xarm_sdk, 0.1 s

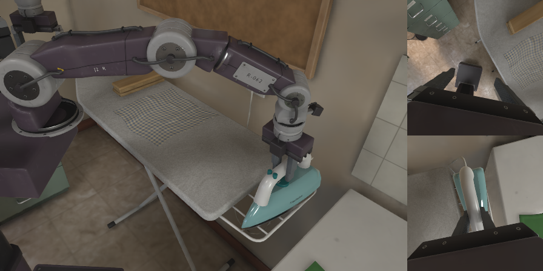R 98 -741 976, 11 -11 -99, -71 -71 0, 29. L 406 -27 1123, 0 0 -100, 0 -100 0, 110. Camera -498 -547 1554, 79 2 -62, 4 -100 2
right.set_servo_cartesian([97.9, -741.3, 976.3, 179.9, -9.0, -44.9])
right.set_gripper_position(225)
left.set_servo_cartesian([406.0, -26.7, 1123.2, -179.8, 0.0, 0.0])
left.set_gripper_position(850)

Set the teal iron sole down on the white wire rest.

right.set_servo_cartesian([98.2, -740.6, 975.7, 179.9, -9.0, -44.9])
right.set_gripper_position(418)
left.set_servo_cartesian([405.9, -25.7, 1123.3, -179.9, 0.0, 0.0])
